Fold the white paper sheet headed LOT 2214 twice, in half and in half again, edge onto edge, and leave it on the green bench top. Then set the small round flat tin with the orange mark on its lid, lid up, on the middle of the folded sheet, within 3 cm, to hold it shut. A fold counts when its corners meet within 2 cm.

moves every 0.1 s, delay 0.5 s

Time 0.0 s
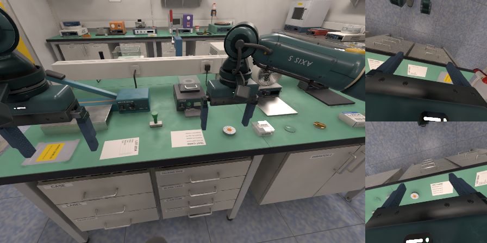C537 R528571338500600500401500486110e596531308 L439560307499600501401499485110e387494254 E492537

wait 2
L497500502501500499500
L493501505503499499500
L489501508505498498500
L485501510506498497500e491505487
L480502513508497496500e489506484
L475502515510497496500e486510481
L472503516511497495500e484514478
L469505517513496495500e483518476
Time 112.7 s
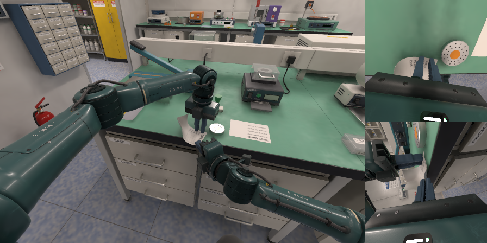C538 R512601347465527590519596479002e599588264 L515601368500600501588501452013e452547326 E515538

R501500499 L499515500
R501501498
R502502496
R502501495 L499512500
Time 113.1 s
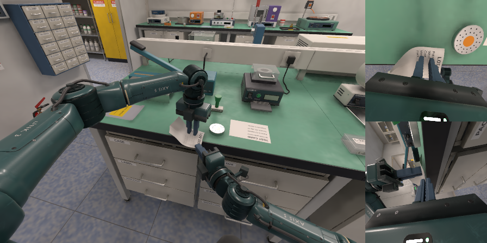C538 R512602346464514592510599488002e597595257 L508603363500600500589500454013e442549326 E515538

R502500494
R502501494
R502501495
hold
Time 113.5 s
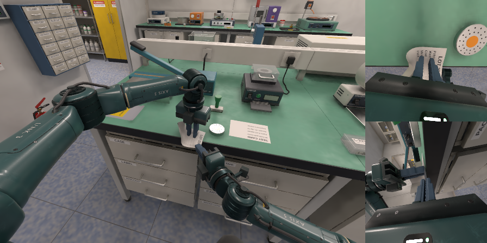C538 R512602346464514592510599488002e597596257 L508604363500600501589501454013e443549327 E515538

hold
hold
hold
hold
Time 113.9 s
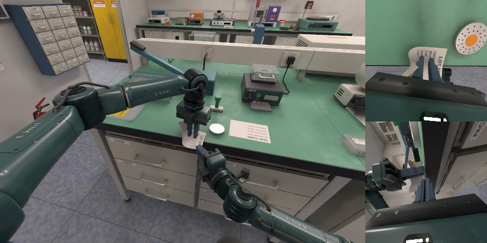C538 R513602345465514592510599488002e598596257 L509604363500600500589500454012e443549327 E515538

R501501495
R501501493
R502500492
R502500492
R501501493
L495512506501499500500
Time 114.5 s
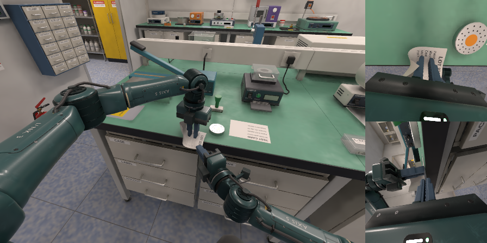C538 R513602345465514592510599488002e598596256 L509604362500600500589500454012e443549327 E515538

L495512506
hold
hold
R499501497
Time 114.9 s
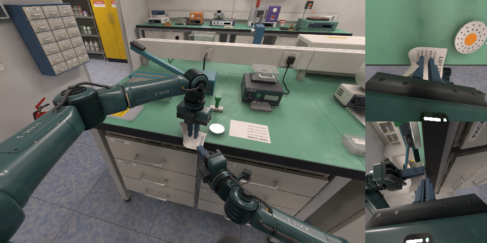C538 R513602344465514593510599488002e598596256 L509604362500600500589500454012e443549327 E515538

R498501501
R498500503 L496509505
R498500504 L497507503
R499501503
L499506501
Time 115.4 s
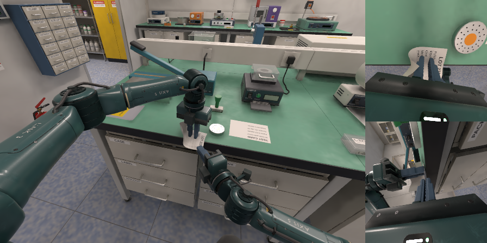C538 R513602344465514593510599488002e598596256 L509604362501600500589499455012e443549327 E515538

hold
R500500501
hold
hold
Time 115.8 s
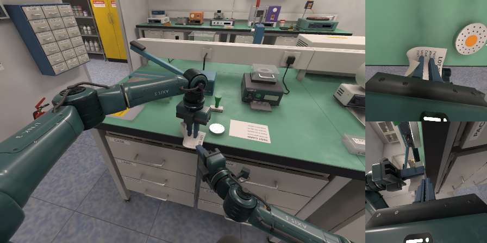C538 R512602345464514592510599488002e597596257 L509603363500600501589500455013e442549327 E515538

R500501501500500500516
hold
hold
hold
R500501501501502501500
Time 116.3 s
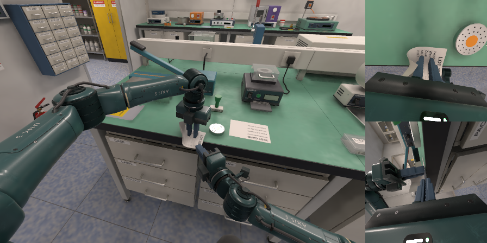C538 R512602345464515592510599488002e597596257 L509604363500600501589500455013e442549327 E515538

R499502503503510502500e483512498
R499503505504518503500
R500504507505524503500
R501504508506529503500
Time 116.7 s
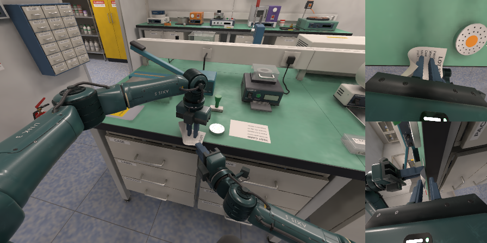C538 R512602345464514592510599488018e597596257 L509604363500600501589500455013e442549327 E515538

R502503510506529502500
R502502511505526501500
R503501510503520501500
R502502508500513500500
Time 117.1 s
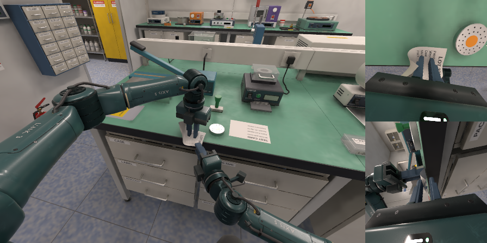C538 R512603347482509598504600492018e584604256 L509604363500600501589500455013e442549327 E515538

R501502506499506500500
R499502504
R499502503499500500500
hold
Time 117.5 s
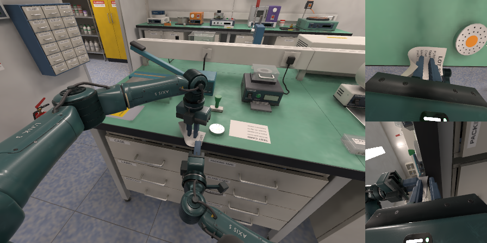C538 R513603351522500597500600500018e563609257 L508604363500600501589501455014e442549327 E515538

hold
hold
R499501497499494500538
R498500492499490500500e523501495
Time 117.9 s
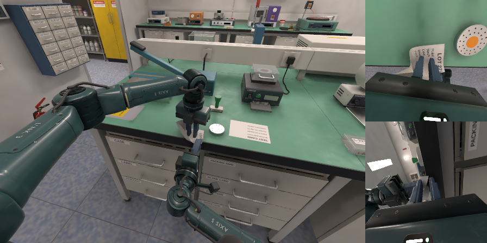C538 R514603352532500595499600500018e559608258 L508604363500600501589501455014e442549327 E515538

R498498487500491500500
R497497484500494500500
R495498481500498500500
R495498481500502500500
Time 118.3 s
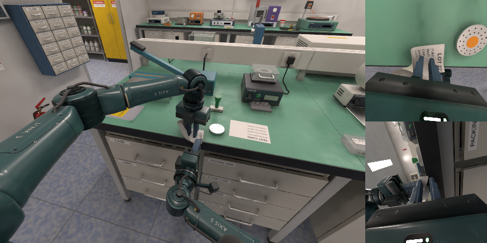C538 R513603352531500595499600500019e560609258 L508604363500600501589501455014e442549327 E515538

R496499488
hold
hold
hold
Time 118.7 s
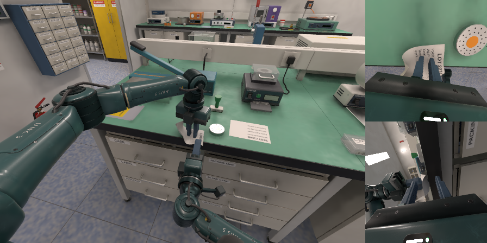C538 R512602346520501598499600500055e566610254 L508604363500600501589501455014e442549327 E515538

hold
hold
R502500505501500503482 L500509500
R503499509503499507500 L500510500
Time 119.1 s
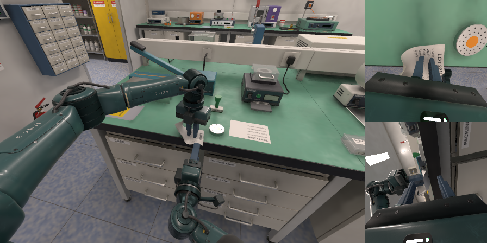C538 R511602341522501598499600500056e565611253 L508604363500600501589501455014e442549327 E515538

R504499513505498511500 L500511500
R506500516506497513500
R506500518506497513500
R506500517506497511500
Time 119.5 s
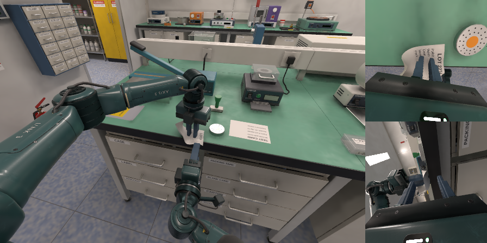C538 R511602341522500598499600500056e565611253 L508604363500600501589501455014e442549327 E515538

R504500513504498508500
R503501510502499505500
hold
R501501502
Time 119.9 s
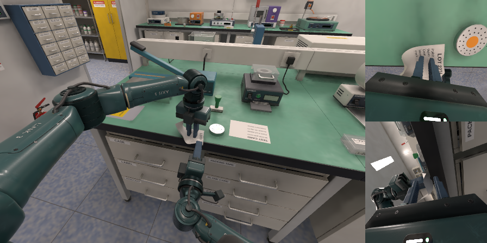C538 R513601348519496598482598508038e567610254 L508604363500600501589501455014e443549327 E515538

R500501501500500500500
hold
R500501501
R500501501500500500462
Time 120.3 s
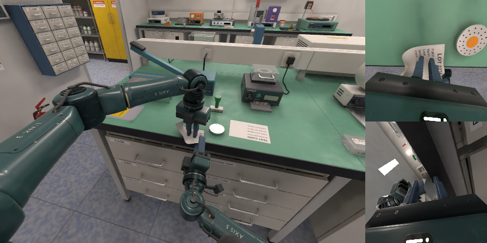C538 R515601353517492598471595513038e567609256 L508604363500600501589501455014e443549327 E515538

hold
hold
hold
hold
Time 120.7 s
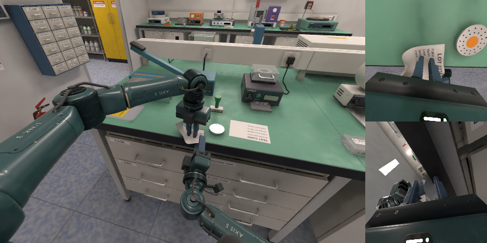C538 R515601353517492598471595513038e567609256 L508604363500600501589501455014e443549327 E515538

hold
hold
hold
R501501501499500499500
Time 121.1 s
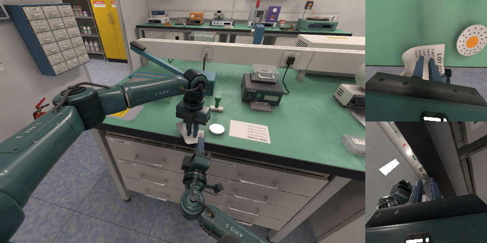C538 R515601353517492598471595513011e567609256 L508604363500600501589501455014e443549327 E515538

R500502499496500495500
R499504497493501490500
R499505496491501487500e503498502
R498505495492501486500e504498503
R499504495495501487500 L500511500
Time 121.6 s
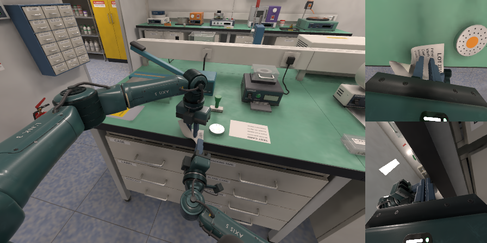C538 R515601352517492598471595513002e567609256 L508604364500600501589501455013e443549327 E515538

R499503496497500489500
R500502498498500493500
hold
hold
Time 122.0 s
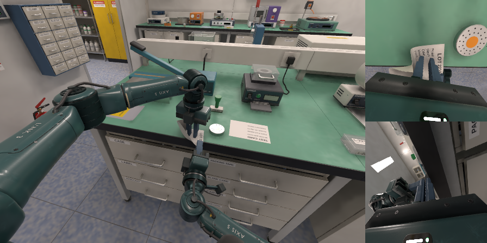C538 R514602351517499599486599503002e568609256 L508604363500600501589501455013e443549327 E515538

hold
R500501500 L500502501
R499501501 L501491501
L505474503500497499500
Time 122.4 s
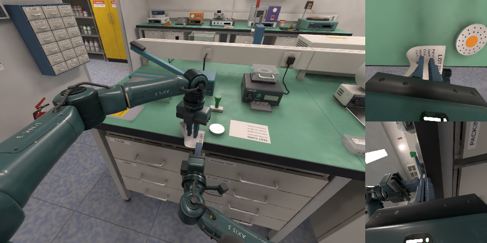C538 R514603349517501599500600499002e569608257 L509604363500600501589501455013e443549327 E515538

R499499500 L507460507500493500500
R501498500499500495500 L504454515500484500500
R502495500497500488500 L498454522500474500500
R502491499494499478500 L487465523499466500500
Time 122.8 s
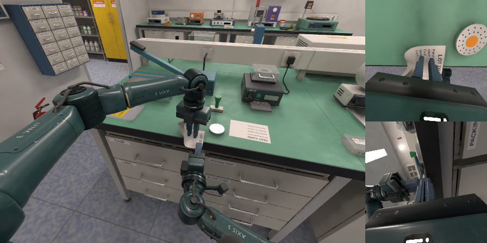C538 R514603349517501598500600499002e569608256 L509602363500600500589501455013e443548326 E515538

R501487500492499468500 L476481520499462500500
R499484503490499461500e508485520 L467494515500458500500
R496482504489499458500e505482525 L465501510500455500500
R493483505489498457500e500481525 L467505504500455500500
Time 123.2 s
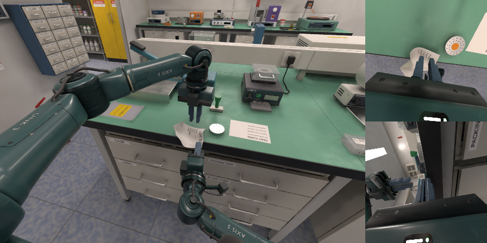C538 R514602349517502598509600497002e569608257 L510583369500600501598500478013e448539327 E515538

R490484505490498456500e496480526 L470509500500455501500
R488486506490499457500e492478526 L476512498499456501500
R486489506490499460500 L484514498499460500500
R486491505492498466500 L491514498500467500500
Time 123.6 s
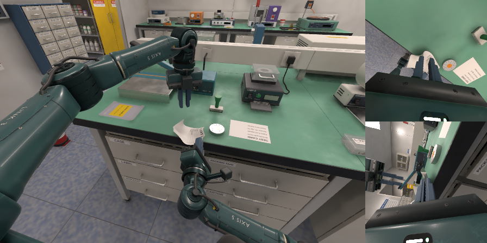C538 R513595350517506598560578484002e572602265 L497579376500600500591499540013e441537327 E515538

R488494503494499472500 L495512498499475500500
R494498502497500485500 L498506499499487500500
R498500501499500495500 L500503499500496500500
hold
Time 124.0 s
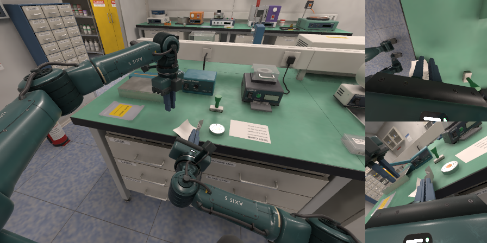C538 R508589352520509598595524478002e569593276 L486583375500600501548499588013e431540325 E515538

L500500500
hold
hold
R500499499
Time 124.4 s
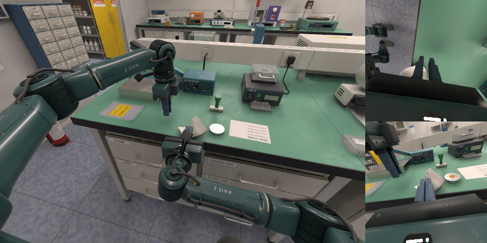C538 R505588353521509597598497479002e566589280 L485587375500600500526500597013e429542325 E515538

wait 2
R501500500
hold
R500500500
hold
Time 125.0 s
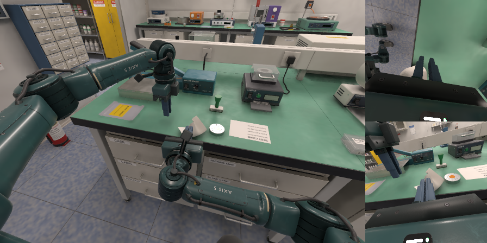C538 R505588353521509597598497479002e566589280 L485587375500600500526500597013e429542325 E515538

R500501500501500504500 L501495500500506500500
R501502500502500511500 L502486501500517500500
R501504499504500520500 L505479503500530500500
R501507498506501529500 L508477505501542500500
R502509501508501535500 L513481505501549500500
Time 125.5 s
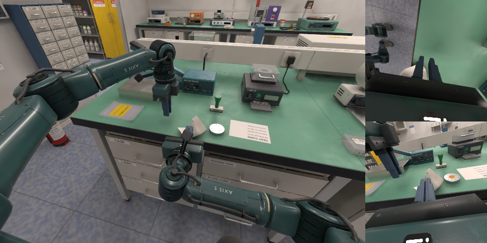C538 R505587353521509597598497479002e566589280 L485587375500600500526500597013e429542325 E515538

R504509506509501538500 L517487503501551500500
R505511506510502540500 L521492500500553500500
R503514500510502539500e498516483 L523497498501553500500
R501516495510501538500e498515482 L525501495501552500500
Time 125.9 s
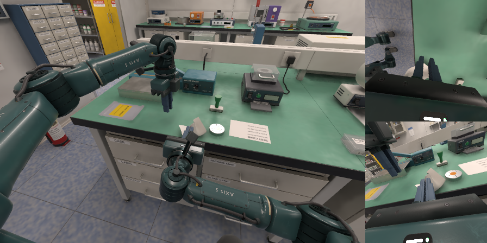C538 R506589353520509598596520479002e566593276 L487580376500600500557500582013e433538326 E515538

R502516494509501537500 L525503492501552500500
R502515493508501533500 L525505490501552499500
R500514493507501528500 L524509488500552499500
R500511494506501523500 L523513486500553500500
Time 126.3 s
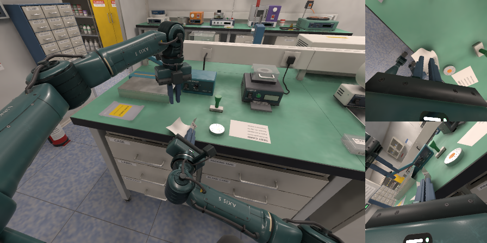C538 R507593354518507598567572483002e565601268 L495575376500600500598500518013e441535327 E515538

R499508494504500516500 L519515487501553500500
R499505495502500509500 L514516488501551500500
R499502497501500504500 L509517489500548500500
L506516492500542499500
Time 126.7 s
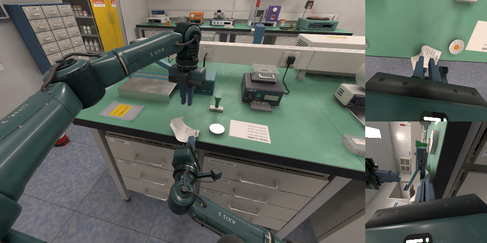C538 R508600352517503599521598494002e564607260 L506576373500600501582500442013e448536327 E515538

L503513496500533499500
L501509498500520500500
L501504499500509500500
hold
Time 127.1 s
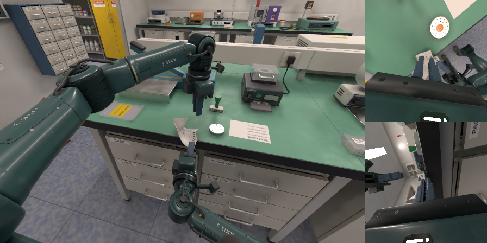C538 R507603349517501599500600499002e563609257 L513583367499600501517501401013e451539327 E515538

hold
hold
hold
L497506498
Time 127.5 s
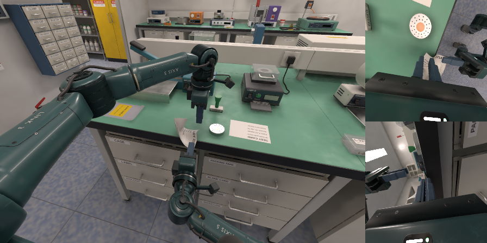C538 R507603349517501599500600499002e563608257 L515588365500600500475500403013e451541327 E515538

L495512496
L495515496
L496515496
L497514497
L499513499
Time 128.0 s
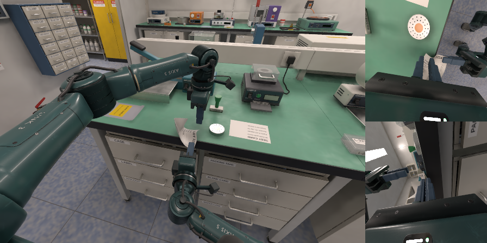C538 R507603349517501599500600499002e563608257 L514589365500600500474500404013e450541327 E515538

L501512502
L502511505
L502511506
L502511505
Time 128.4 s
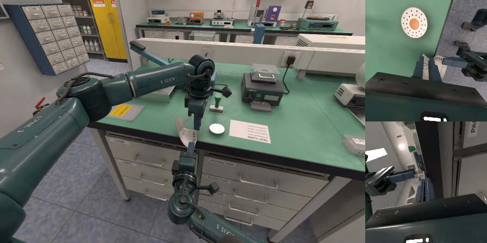C538 R507603349517501599500600499002e563608257 L512596363500600500474500403013e447545327 E515538

L502509504
L501508502
L500507501
L500507501
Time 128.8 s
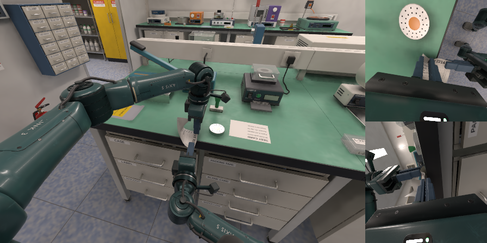C538 R507603349517501599500600499002e563608257 L513601365500600500474500403013e448547327 E515538

R500501501
hold
hold
hold
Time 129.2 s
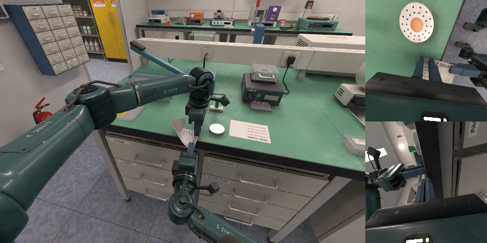C538 R507603349517501599500600499002e563609257 L513604366500600500474500403013e450548327 E515538

hold
R500500500
R500500500500500500540
R500501500500500500540
R500501500500500500539
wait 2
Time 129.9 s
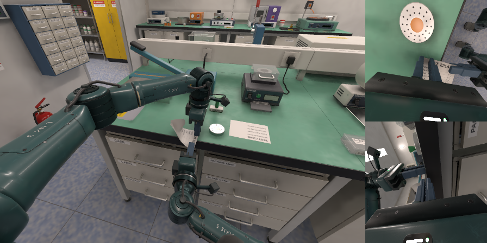C538 R507603350517501599500600499002e563608258 L514604366500600500474500403013e450548327 E515538

hold
hold
hold
R500500499
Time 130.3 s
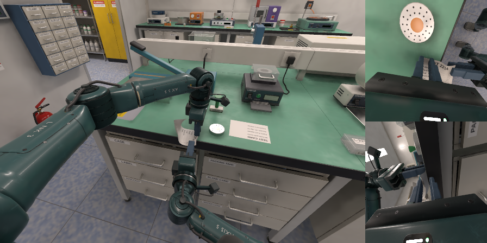C538 R507603349517501599500600500028e563609257 L514604366500600501474500403013e450548327 E515538

R498500492
R496500483
R493499475499501497500e500504492
R490497474498501492500
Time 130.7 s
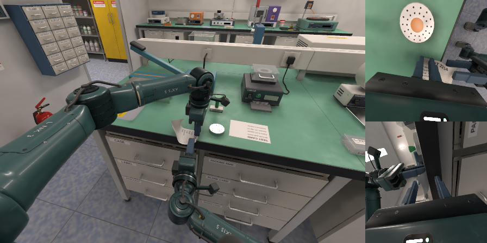C538 R507603349517501599500600500044e563609257 L514604366500600500474500403013e450548327 E515538

R487494485497501484500
R486491498495502477500
R485490503494503474500
R485490503494502474500
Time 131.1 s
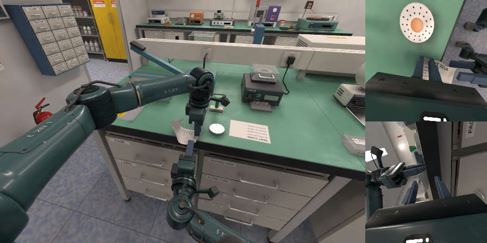C538 R506603344517501599500600499044e563610255 L514604366500600500474500404013e450548327 E515538

R485491502494502475500
R486490502494502475500
R486490503494502474500
R486491503495502476500
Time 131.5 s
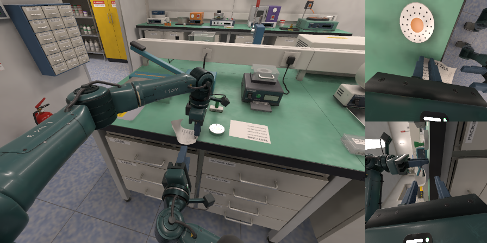C538 R500599339520501598527596493044e558609257 L514604366500600500474500404013e450548327 E515538

R489494502496502481500e489491512
R493496502497501487500
R497498501498500494500
hold
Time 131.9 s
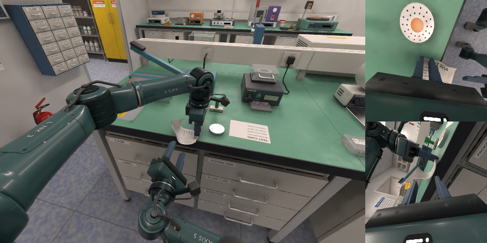C538 R494595339523502597561577484044e551606262 L514604366500600501474500404013e450548327 E515538

hold
hold
hold
R500501501
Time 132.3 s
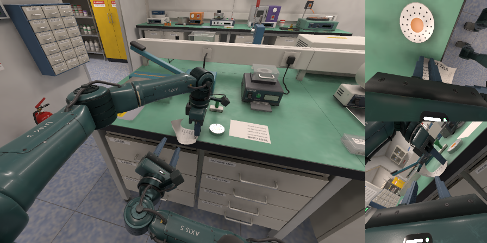C538 R490592340526500597579558479044e547603266 L514604366500600500474500404013e450548327 E515538

R500501502
R500501502
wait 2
R500500502497499493516
R499498504494498486500
R499497505492496480500
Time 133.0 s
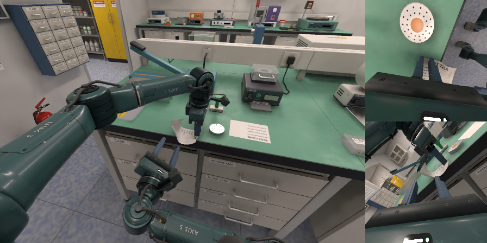C538 R490592340526501597579558479044e547603266 L514604366500600501474500404013e450548327 E515538

R499496506490495475500
R499496506489495474500
R499496506489495473500
R499496508489495473500
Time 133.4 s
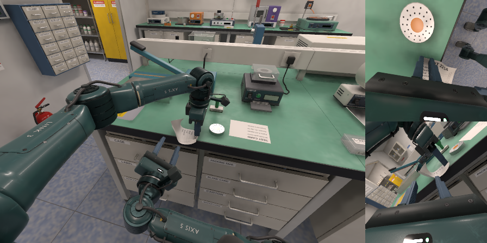C538 R489591341524502597585548478055e548602267 L514604366500600501474500404013e450548327 E515538

R500497511490496476500
R502500517494497486500
R504503524497499495500
R505505528499500499500
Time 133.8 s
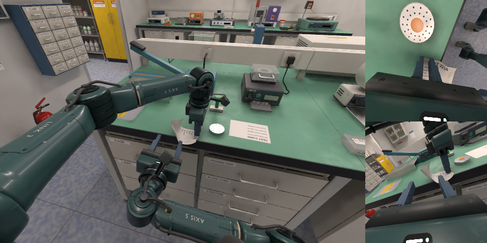C538 R489590343519509598598508480060e551598272 L514604366500600501474500404013e450548327 E515538

R505504528
R505505527
R505505526
R504504521
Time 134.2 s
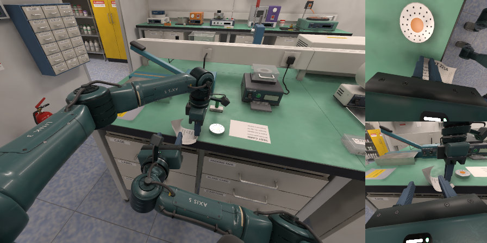C538 R490589350517515597597483485060e552594277 L514604366500600501474500404013e450548327 E515538

R503503514
R501501507
hold
R500501501
